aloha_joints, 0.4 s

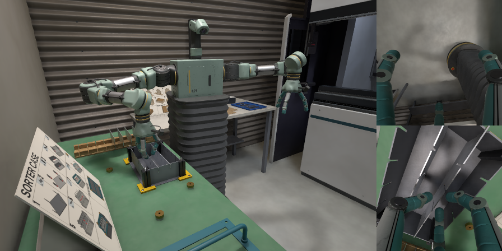R joints 67 73 -76 124 -131 104 -83, 366 -355 79, -1 3 -100, 18 -98 -4, 28, tips 0 -22 146, 19 11 146, -18 11 146. L joints 97 80 -85 124 -125 123 -57, 350 400 202, 0 0 -100, 50 -86 0, 142, tips 0 82 147, 71 -41 147, -71 -41 147. Torso joints 404. Base. Camera 1192 -424 472, -91 28 -32, 31 95 -3
[1.686, 1.399, -1.481, 2.168, -2.179, 2.140, -1.002, 1.00, 0.000, 0.082, 0.147, 0.071, -0.041, 0.147, -0.071, -0.041, 0.147, 1.173, 1.278, -1.320, 2.168, -2.279, 1.819, -1.445, 0.19, 0.000, -0.022, 0.146, 0.019, 0.011, 0.146, -0.018, 0.011, 0.146, 0.404, 0.000, 0.000, 0.000]

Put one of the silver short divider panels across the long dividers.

[1.686, 1.398, -1.481, 2.167, -2.180, 2.140, -1.002, 1.00, 0.000, 0.082, 0.147, 0.071, -0.041, 0.147, -0.071, -0.041, 0.147, 1.301, 1.236, -1.291, 1.977, -2.287, 1.980, -1.453, 0.20, 0.000, -0.023, 0.146, 0.019, 0.011, 0.146, -0.019, 0.011, 0.146, 0.404, 0.000, 0.000, 0.001]
